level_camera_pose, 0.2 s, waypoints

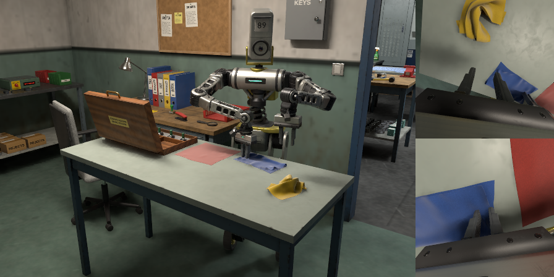R 189 667 1793, -1 100 0, -68 0 74, 18. L 345 510 1536, 1 100 0, -88 1 47, 40. Base. Camera 680, 0 30 95, 100 1 0
R547667698499600500432500574018 L586627634501600500412501547040 B500500500

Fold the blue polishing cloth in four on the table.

hold
